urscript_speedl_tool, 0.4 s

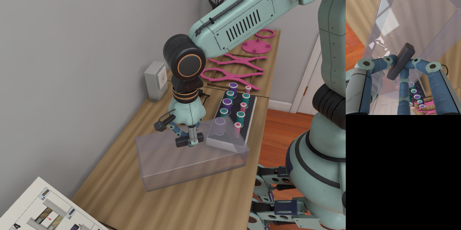R 0 481 410, -1 100 0, -25 0 97, 10, tips 0 -21 146, 6 7 142, -7 7 142. Base. Camera 716, -6 69 72, 100 9 0

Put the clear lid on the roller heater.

speedl(in_tool([-0.131, 0.105, -0.030, 0.00, 0.00, -0.69]), a=5)
rq_move(243)
set_thumb([0.000, 0.001, -0.002])
set_index([0.003, 0.002, 0.000])
set_middle([-0.003, -0.003, 0.000])
set_base([0.000, 0.000, 0.000])
